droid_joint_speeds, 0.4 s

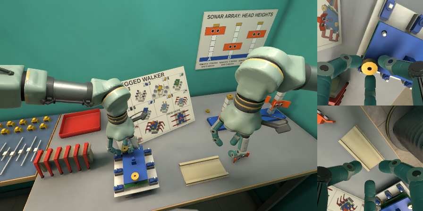R joints 107 65 -92 134 -114 116 100, 345 -289 224, 0 0 -100, -34 94 0, 30, tips 0 -23 146, 20 12 147, -20 11 147. L joints 106 11 -117 94 -97 78 -74, 487 19 119, 0 0 -100, -62 -78 0, 29, tips 0 22 146, 19 -11 146, -20 -11 146. Torso joints 355. Base. Head -13 38. Camera 110 -22 602, 76 -18 -62, -23 -97 0

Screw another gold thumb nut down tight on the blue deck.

[0.00, 0.00, 0.00, 0.00, 0.00, 0.00, 0.00, 0.79, 0.000, 0.000, 0.000, 0.000, 0.000, 0.000, 0.000, 0.000, 0.000, -0.06, 0.03, 0.09, 0.00, -0.10, 0.10, 2.16, 0.80, 0.000, 0.000, 0.000, 0.000, 0.000, 0.000, 0.000, 0.000, 0.000, 0.000, 0.000, 0.000, 0.000, 0.00, 0.00]
